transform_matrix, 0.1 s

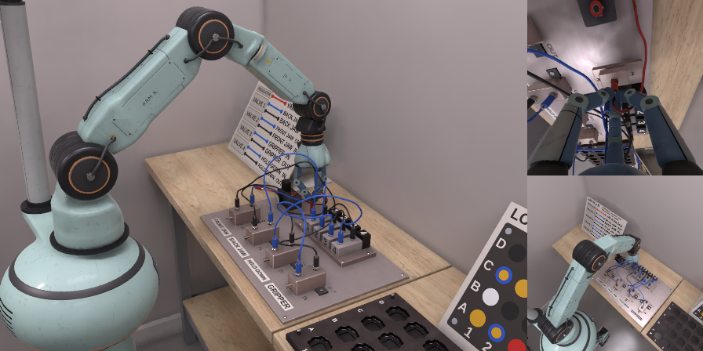R 551 -90 89, -4 -10 -99, 63 -77 5, 2, tips 0 -10 147, 5 7 146, -8 5 147. Camera -279 -1015 755, 53 73 -44, 81 -59 -2
matrix: 0.773 0.634 -0.035 0.551 0.628 -0.772 -0.097 -0.090 -0.088 0.052 -0.995 0.089; gripper: 0.002; thumb: 0.000 -0.010 0.147; index: 0.005 0.007 0.146; middle: -0.008 0.005 0.147

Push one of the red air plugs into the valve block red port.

matrix: 0.773 0.634 -0.036 0.551 0.629 -0.772 -0.094 -0.090 -0.087 0.051 -0.995 0.086; gripper: 0.000; thumb: 0.000 -0.013 0.145; index: 0.012 0.008 0.146; middle: -0.011 0.004 0.145
